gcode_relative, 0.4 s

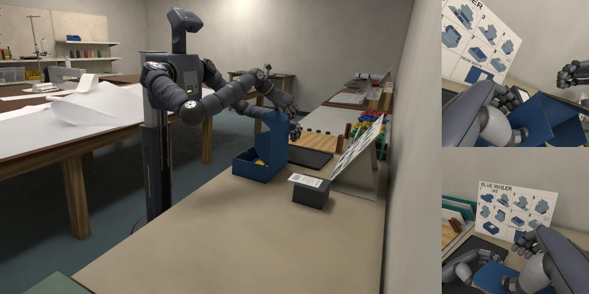R 603 4 1079, 2 57 -82, 100 -3 0, 46, tips 16 17 125, 21 78 125, 4 78 125, -12 78 122, -28 81 109. L 609 57 973, -9 -98 -17, -100 9 0, 37, tips 15 -19 124, 21 -71 125, 4 -71 125, -12 -71 122, -28 -75 109. Base. Camera 890 -1236 1347, -41 85 -34, 90 44 3

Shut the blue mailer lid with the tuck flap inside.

T1 G91 G1 X0.0 Y0.0 Z0.0 A0.0 B0.0 C0.0 S47.1
T1 M100 (thumb) -0.9 -1.1 -1.1
T2 G91 G1 X8.9 Y-13.3 Z1.1 A0.0 B0.0 C0.0 S31.1
T2 M100 (thumb) -0.1 4.3 0.1
T2 M100 (index) 0.0 5.2 0.0
T2 M100 (middle) 0.0 6.3 0.0
T2 M100 (ring) 0.0 6.3 0.0
T2 M100 (little) -0.1 6.5 0.0
